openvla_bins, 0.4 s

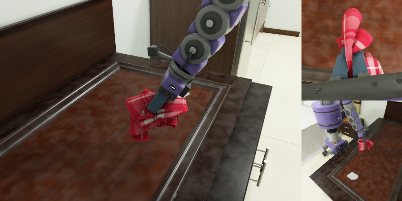R 9 14 753, -50 66 55, 21 -53 82, 11. Base. Camera 1081, -1 -84 -54

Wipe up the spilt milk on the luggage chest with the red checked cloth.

128 128 129 128 128 128 15 135 36 137
